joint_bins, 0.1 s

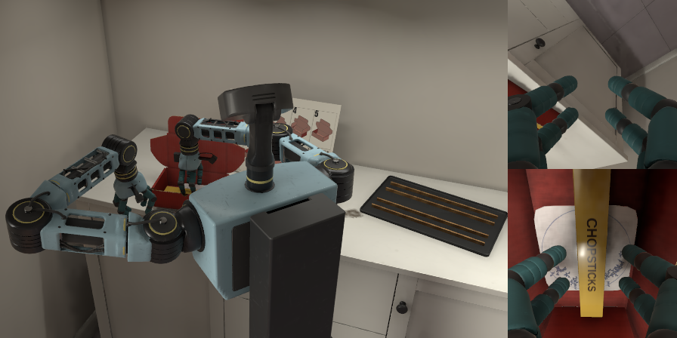R joints 87 6 -92 47 89 -87 -99, 596 -58 59, 0 -1 -100, -76 64 0, 52, tips 18 -32 131, 19 36 131, -19 36 131, -19 -32 131. L joints 110 69 -95 130 101 -83 -29, 393 192 172, 14 -17 -98, 3 98 -17, 28, tips 19 22 131, 19 -22 131, -19 -23 131, -19 22 131. Torso joints 724. Base. Camera -848 548 1056, 74 -44 -51, -50 -87 1

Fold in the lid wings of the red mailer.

133 130 132 138 129 122 136 110 128 128 128 128 128 128 128 128 128 128 128 128 128 128 128 128 128 128 128 63 128 128 128 128 128 128 128 128 128 128 128 128 128 128 128 128
